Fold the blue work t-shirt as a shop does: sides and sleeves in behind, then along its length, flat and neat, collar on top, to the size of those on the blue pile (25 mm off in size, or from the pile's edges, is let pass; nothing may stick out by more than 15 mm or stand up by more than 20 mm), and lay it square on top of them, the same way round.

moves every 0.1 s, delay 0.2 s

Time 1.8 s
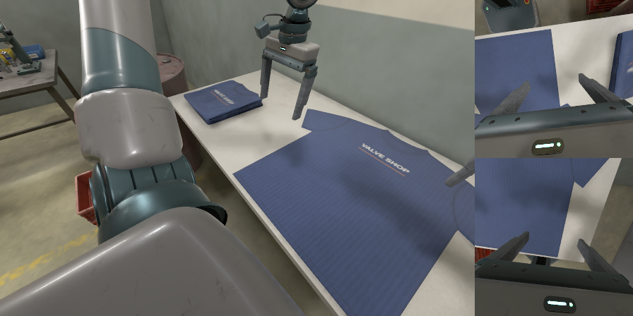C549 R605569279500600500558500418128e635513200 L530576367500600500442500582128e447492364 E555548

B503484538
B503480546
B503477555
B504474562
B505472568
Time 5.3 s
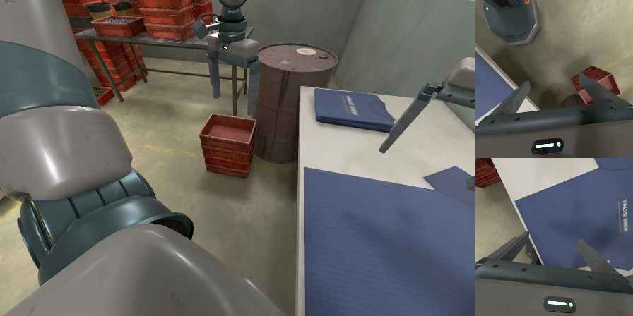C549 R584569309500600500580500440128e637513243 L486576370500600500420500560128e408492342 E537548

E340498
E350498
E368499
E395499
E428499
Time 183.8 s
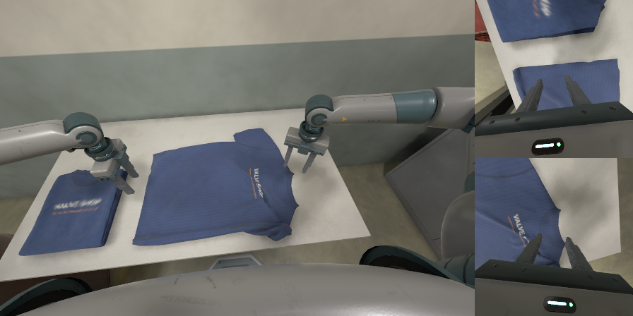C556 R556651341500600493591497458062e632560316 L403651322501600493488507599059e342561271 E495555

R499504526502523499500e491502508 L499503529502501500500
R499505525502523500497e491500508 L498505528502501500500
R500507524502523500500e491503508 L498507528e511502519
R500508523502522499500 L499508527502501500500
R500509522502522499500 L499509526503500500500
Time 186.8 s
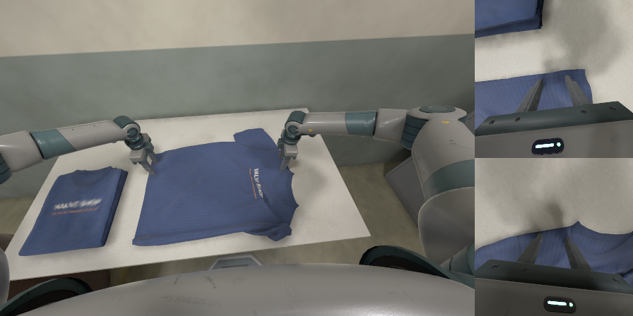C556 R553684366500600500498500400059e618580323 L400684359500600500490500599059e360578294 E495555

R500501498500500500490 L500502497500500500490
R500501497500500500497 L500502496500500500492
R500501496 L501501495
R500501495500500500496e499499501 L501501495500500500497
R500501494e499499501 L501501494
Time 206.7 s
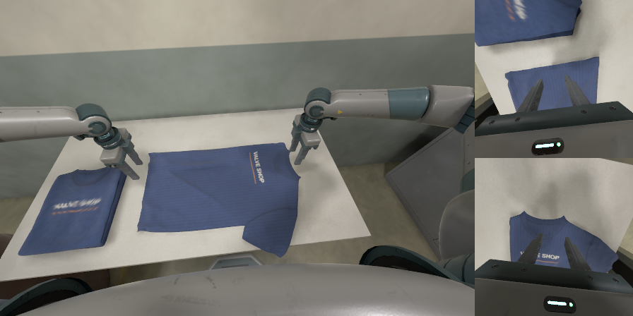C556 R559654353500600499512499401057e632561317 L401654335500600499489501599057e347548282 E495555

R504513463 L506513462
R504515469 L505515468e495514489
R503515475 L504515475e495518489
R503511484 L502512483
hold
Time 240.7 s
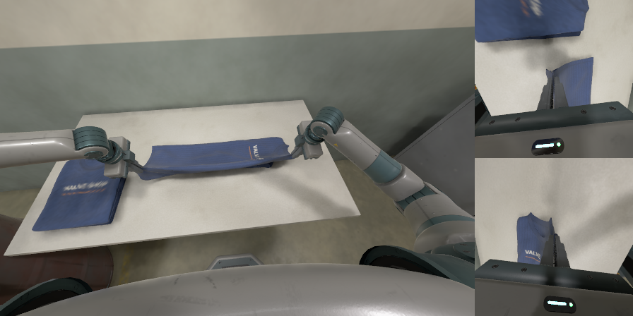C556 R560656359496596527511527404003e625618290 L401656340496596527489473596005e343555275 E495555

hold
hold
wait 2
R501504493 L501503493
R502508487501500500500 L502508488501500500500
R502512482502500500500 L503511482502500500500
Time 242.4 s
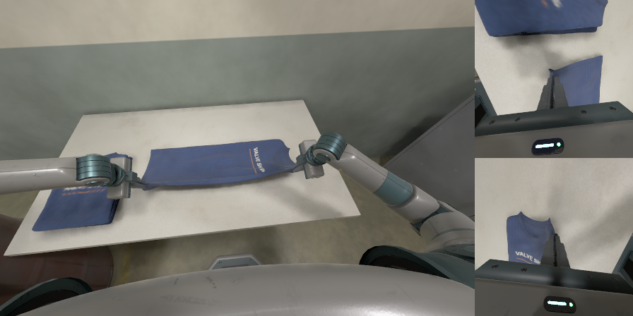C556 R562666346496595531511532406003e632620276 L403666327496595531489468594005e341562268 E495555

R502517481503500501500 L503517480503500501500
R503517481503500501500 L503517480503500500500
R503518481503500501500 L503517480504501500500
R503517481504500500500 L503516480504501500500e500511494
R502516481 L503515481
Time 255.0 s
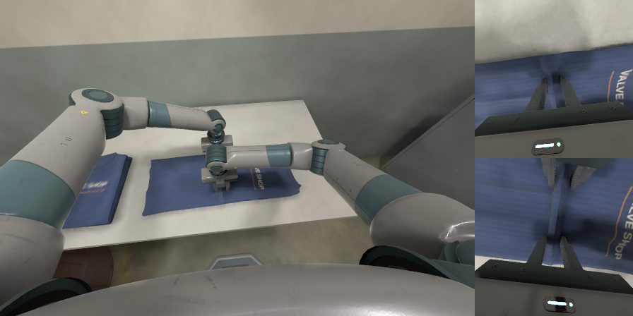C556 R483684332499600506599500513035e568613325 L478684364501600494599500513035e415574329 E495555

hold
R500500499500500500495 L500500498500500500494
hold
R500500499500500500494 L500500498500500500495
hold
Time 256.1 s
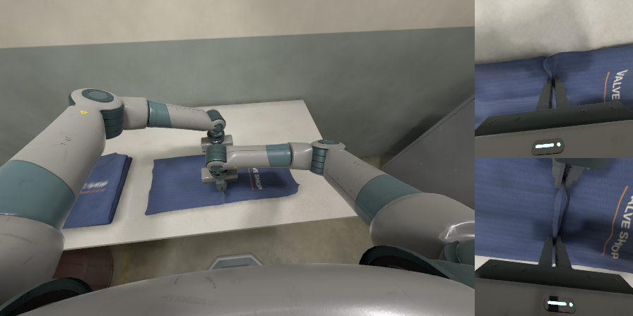C556 R483684332499600506599500513007e568613325 L478684364501600494599500513008e415574329 E495555

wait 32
R501500499
hold
hold
hold
hold
hold
R500500499
hold
hold
hold
hold
hold
hold
hold
hold
hold
hold
hold
hold
hold
hold
hold
hold
hold
hold
hold
hold
hold
R500496499 L500496499
R500492499 L500492499
R500488499 L500489499
R500486499 L500486499
R500484499 L500484498
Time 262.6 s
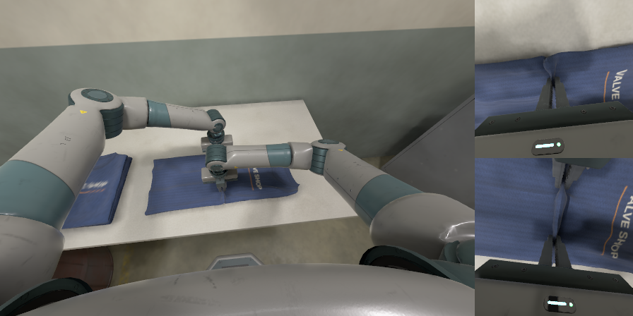C556 R483683332499600506599500513007e568613325 L478684364501600493599500513008e415574329 E495555

R501482499 L500481498
R500478500 L500478499
R500473499 L500474499e497484502
R500469499 L500470499e498481503
R500467499 L500466499
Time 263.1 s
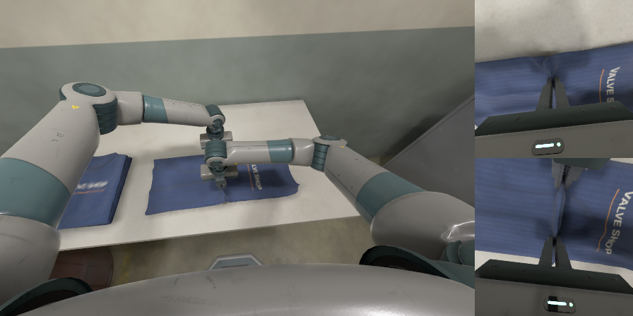C556 R483677332499600506599500513007e568610327 L478678364501600494599500514008e413570330 E495555

R500465499 L500464499
R500464500 L500464499
R501464499 L500464499
R500464499e498478512 L500464499
R501464498e498472515 L501464499
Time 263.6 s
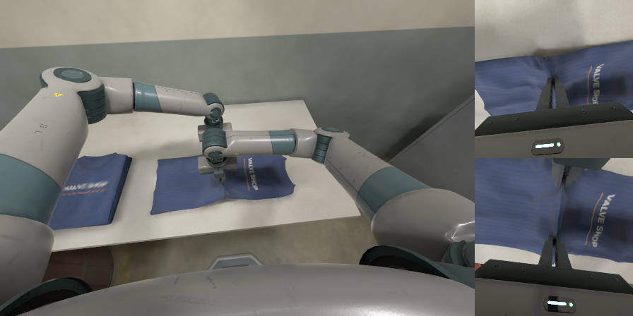C556 R483665332499600506599500513007e567604331 L478665364501600494599500514008e410561330 E495555

R500464499e498470515 L501464499e498477501
R500464499e499465516 L500464499
R500464499e499462516 L500464499
R500464499e499462515 L500464498
R500464499e499461514 L500464499
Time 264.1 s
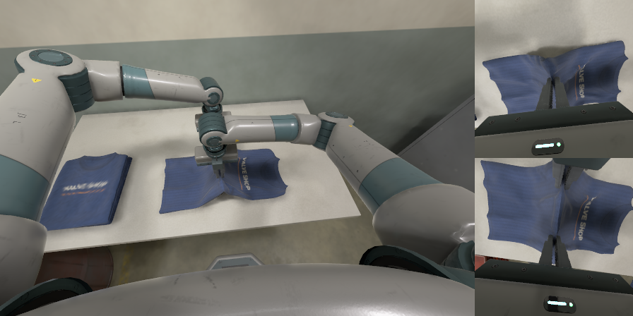C556 R483651332499600506599500513007e567594336 L478651364501600494599500513008e408552330 E495555

R501464499e499459513 L500464498
R501464499e500462511 L501463499
R501464499 L501463498
R500464498 L501463499
R500464498e500467507 L500464498
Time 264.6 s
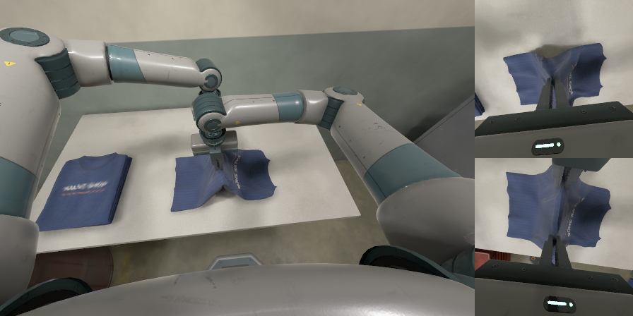C556 R483637332499600506599500513007e566578342 L478638364501600494599500513008e407543329 E495555

R500464499e500461507 L500464499
R500464499e500462506 L500464499
R500464499 L500464499
R500464498 L500464499
R501464499 L500464499
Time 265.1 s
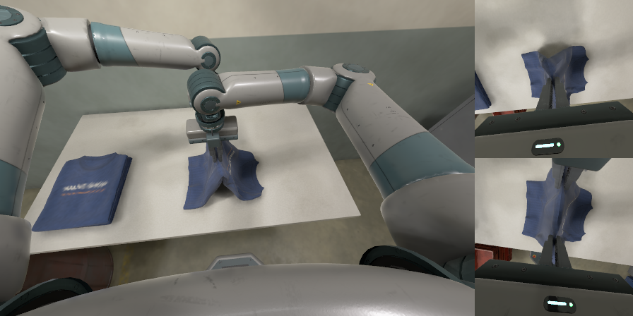C556 R483623332499600506599500513007e566565344 L478624364501600494599500514008e405536328 E495555

R501464499e502468502 L501464499
R501464499e502460501 L501464498e503481497
R500464499e501461500 L501464498e504480497
R500466499e500468499 L500466498
R500469499 L500469499
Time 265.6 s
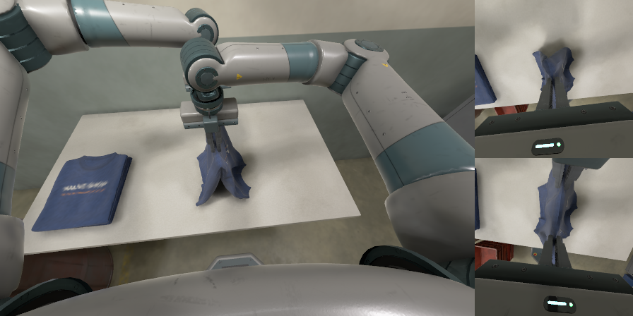C556 R483610332499600506599500513007e565553345 L479610364501600494599500513008e405528326 E495555

R500472500 L500472500
R500474500 L500474501e504487499
R500477500 L500477501
R500478500 L500478500
R501479500e502482498 L501479500
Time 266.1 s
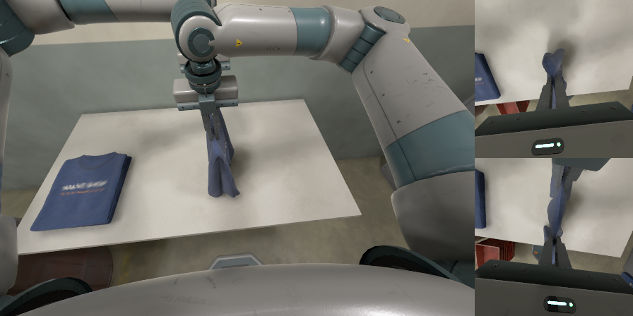C556 R483597332499600506599500513007e565541345 L478597364501600494599500514008e405521324 E495555

R501479500e503473496 L501478500
R500478501e503474496 L500478500
R500478500e502477496 L500478500
R500479500e500485497 L500479500
R500485500 L500485500
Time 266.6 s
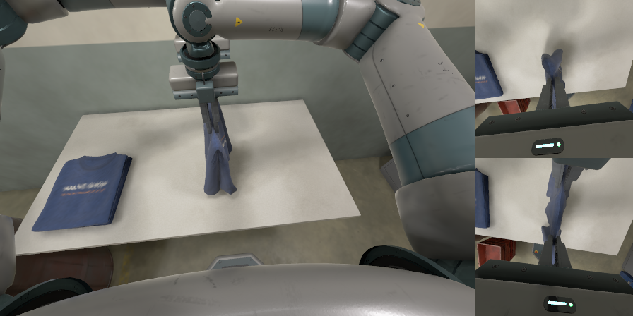C556 R483590333499600506599500513007e566533344 L478590365501600494599500513008e406517323 E495555

L500491499
hold
hold
hold
hold
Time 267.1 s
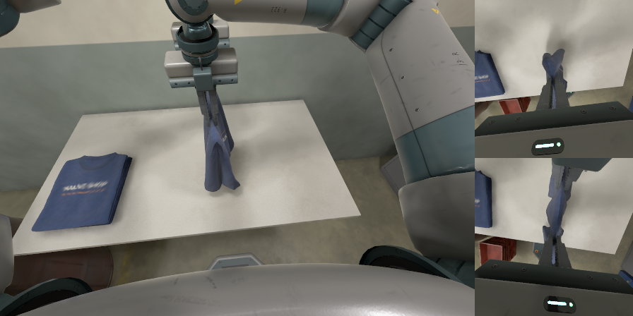C556 R483584333499600506599500513007e565529343 L478585365501600494599500513008e406515323 E495555

R501498498
R501498497
R502498497 L501498498
hold
hold
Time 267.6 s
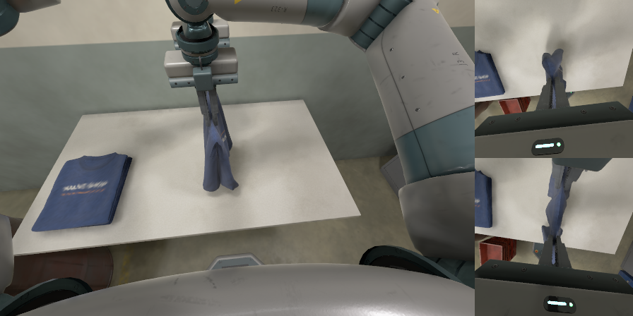C556 R483584333499600506599500513007e566529343 L478585365501600494599500513008e406515323 E495555

hold
hold
hold
hold
hold
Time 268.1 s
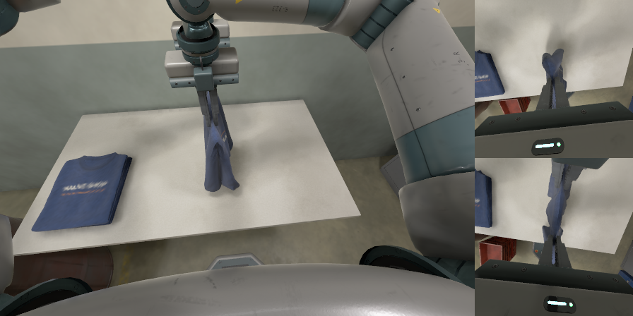C556 R483584333499600506599500513007e566528343 L478584365501600494599500513008e406515323 E495555

hold
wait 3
B501501504
B505504512
B510509523
B515513534
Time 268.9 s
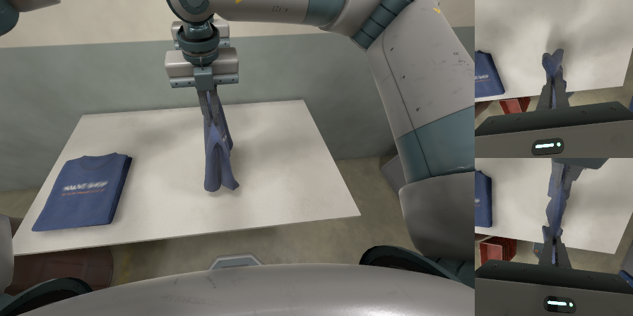C556 R483584333499600506599500513007e566528343 L478584365501600494599500513008e406515323 E495555

R495500501 L495501501 B518517545
B522521555
B525525563
B528527570
B530529575
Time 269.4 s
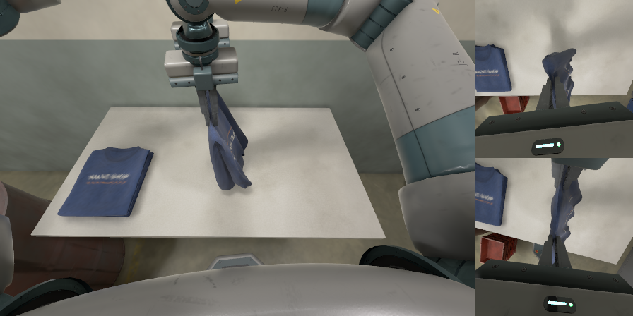C556 R482584333499600506599500513007e565529343 L478585365501600493599500513008e405515323 E495555

B532531579
B532532581
B532532582
B532532581
B531531579
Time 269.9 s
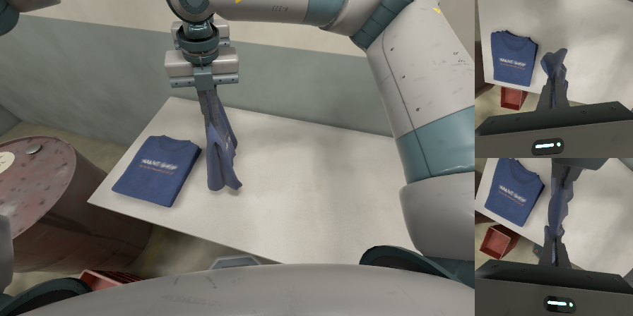C556 R483584333499600506599500513007e565528342 L478585365501600493599500513008e406515322 E495555

B529529574
B527526568
B524523561
B521520553
B517516543
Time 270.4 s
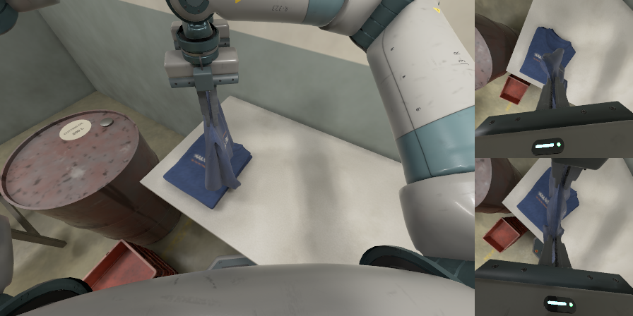C556 R483584332500600506599500513007e566528342 L479585365501600493599499513008e407515322 E495555

B513512532
B508508520
B504503509
hold
R503499498500499501500
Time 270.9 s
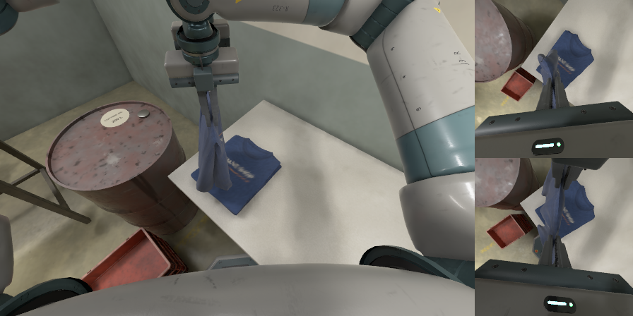C556 R483584333500600506599500513007e567528342 L479584365502600493599499513008e407515322 E495555

L501499499500500501500
hold
hold
R499499499 L499499499
hold
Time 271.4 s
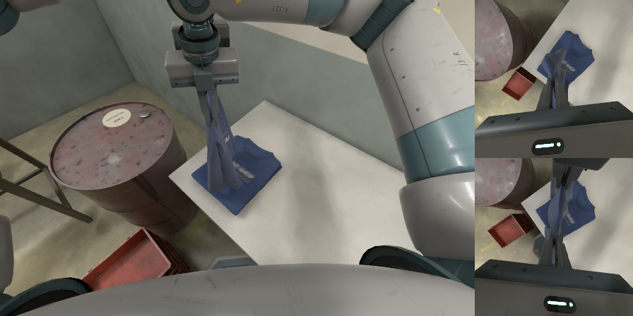C556 R483584333499600506599501514007e565529343 L478584365501600493599500513008e406515323 E495555

hold
R501499498 L501499498
hold
hold
hold
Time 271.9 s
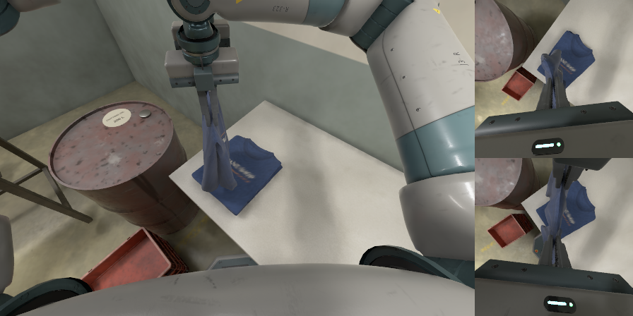C556 R483584333499600506599500514007e566529343 L478584365501600493599500513008e407515323 E495555

hold
hold
hold
hold
hold
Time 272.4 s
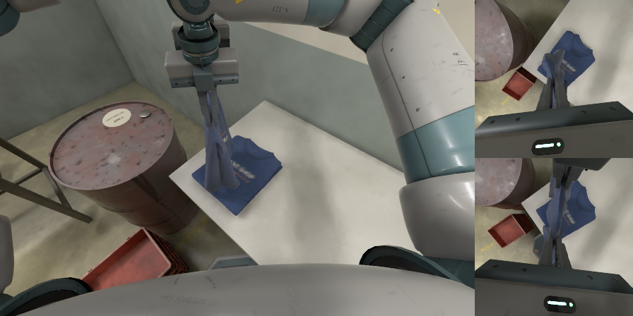C556 R483584333499600506599500514007e566529343 L478585365501600493599500513008e407515323 E495555

hold
hold
hold
hold
hold
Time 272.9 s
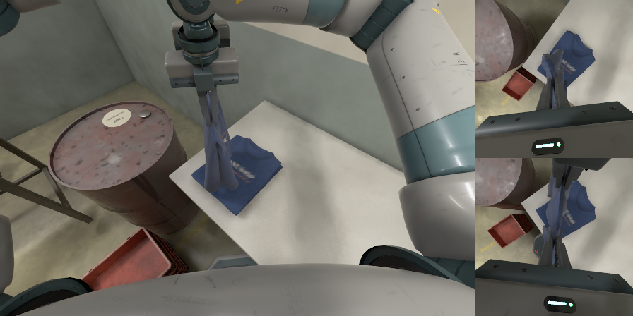C556 R483584333499600506599500514007e566529343 L478585365501600493599500513008e407515323 E495555

hold
hold
hold
hold
hold
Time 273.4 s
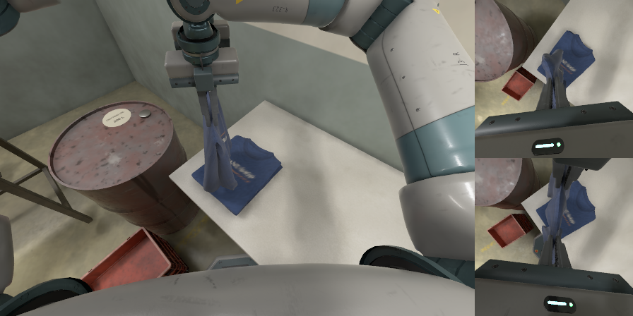C556 R483584333499600506599500514007e566529343 L478585365501600493599500513008e407515323 E495555

hold
hold
hold
hold
hold
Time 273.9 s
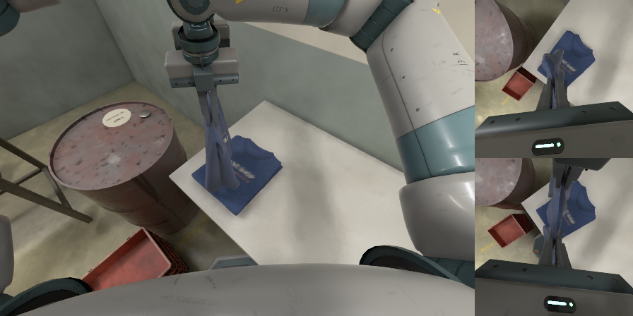C556 R483584333499600506599500514007e566529343 L478585365501600493599500513008e407515323 E495555

hold
hold
hold
hold
hold
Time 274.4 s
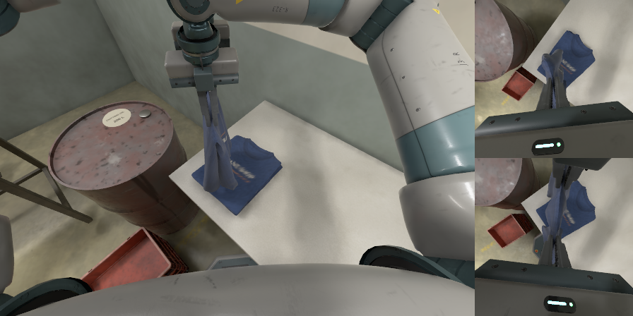C556 R483584333499600506599500514007e566529343 L478585365501600493599500513008e407515323 E495555

hold
hold
hold
hold
hold
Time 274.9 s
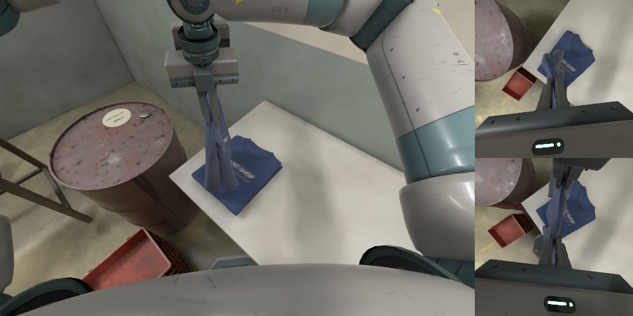C556 R483584333499600506599500514007e566529343 L478585365501600493599500513008e407515323 E495555

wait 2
R502499501 L502498500
R505498503500499499500 L503497501501499499500
R508498506500498498500 L505496503501497499500
R510497507501497498500 L506496505501496498500
R513497509501496498500 L508497507501495498500
